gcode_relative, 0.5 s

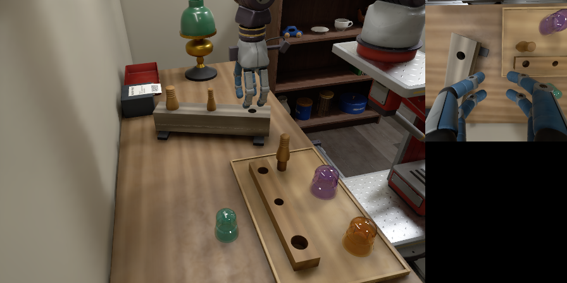R 672 116 191, 0 -1 -100, 0 100 -1, 38, tips 18 -27 147, 18 27 147, -18 26 146, -18 -26 146. Base. Camera 896 782 566, -15 -79 -59, -98 21 -5

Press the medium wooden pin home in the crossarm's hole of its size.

G91 G1 X-41.1 Y72.9 Z-29.3 A0.0 B0.0 C0.0 S37.5
